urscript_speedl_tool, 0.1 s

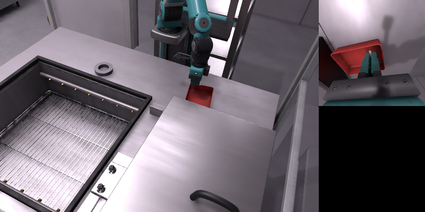R 188 757 875, -1 100 0, 32 0 95, 4. Camera 1852, 3 72 69, 100 -4 0

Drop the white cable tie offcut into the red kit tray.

speedl(in_tool([-0.081, -0.118, 0.026, 0.00, 0.00, 0.00]), a=5)
rq_move(254)
